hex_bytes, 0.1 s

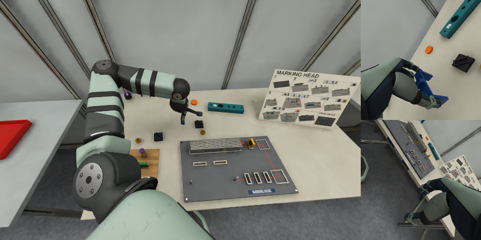R 543 471 -182, 0 100 0, -26 0 97, 51, tips 12 8 104, 20 71 105, 5 71 105, -8 34 56. L 20 516 449, -1 100 2, -14 2 -99, 47, tips 13 4 104, 13 -75 106, 6 -38 53, -8 -36 47. Base. Head 40 52. Camera 654, 0 79 62, 100 0 0

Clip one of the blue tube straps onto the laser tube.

7FB7FD8038008008005DC8008008008008008008008008008008008008C79018018057F37929A8800800800800800800800800800800800800800800800800800
